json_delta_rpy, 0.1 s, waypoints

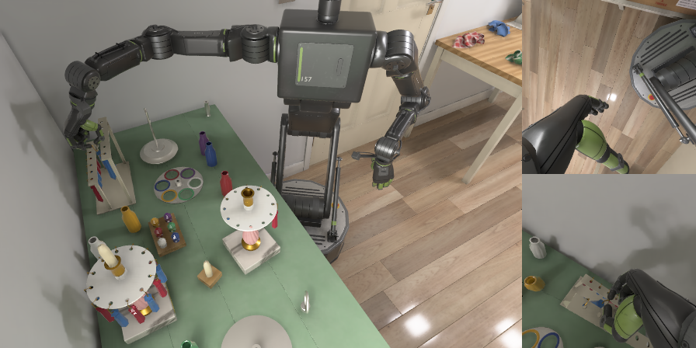R 379 -676 995, -13 21 -97, 48 -84 -25, 4, tips 18 33 107, 18 58 108, 7 45 62, -10 42 56, -22 41 51. L 84 267 699, -78 7 -62, -62 -20 76, 96, tips 15 12 123, 21 -106 124, 4 -106 125, -13 -107 122, -28 -104 102. Base. Camera 1026 -65 1630, -68 -10 -73, -13 99 -1

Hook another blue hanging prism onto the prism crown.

{"right": {"position": {"x": 3.6, "y": -5.4, "z": 43.9}, "rotation": {"roll": -0.1, "pitch": -0.1, "yaw": 0.0}, "grip": 0.00, "thumb": {"thumb_x": 0.6, "thumb_y": 2.6, "thumb_z": -1.9}, "index": {"index_x": 0.3, "index_y": -5.0, "index_z": -2.2}, "middle": {"middle_x": 0.0, "middle_y": -0.8, "middle_z": 0.7}, "ring": {"ring_x": 0.2, "ring_y": 0.0, "ring_z": 0.0}, "little": {"little_x": 0.4, "little_y": -0.4, "little_z": 0.6}}, "left": {"position": {"x": 0.1, "y": 0.1, "z": -0.1}, "rotation": {"roll": -0.5, "pitch": -0.4, "yaw": -0.5}}}
